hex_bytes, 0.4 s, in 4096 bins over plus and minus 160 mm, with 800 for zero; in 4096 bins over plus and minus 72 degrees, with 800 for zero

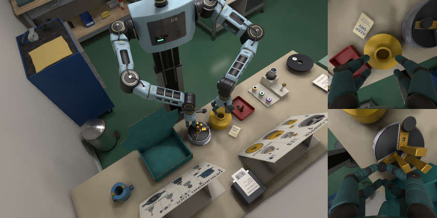R 6 1039 559, 0 100 0, 4 0 -100, 14, tips 19 -16 130, 19 15 130, -19 5 127, -19 -6 127. L 192 1010 611, 0 100 0, -100 0 -4, 53, tips 19 35 131, 19 -35 131, -19 -34 131, -19 35 131. Base. Camera 1138, -12 84 54, 99 15 0

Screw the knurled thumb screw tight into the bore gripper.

84C7437F98037FBDA3FF48008337EC8007C07D38007B47D48008377D6800800800800800800853800800800800800800800800800800800800800800800
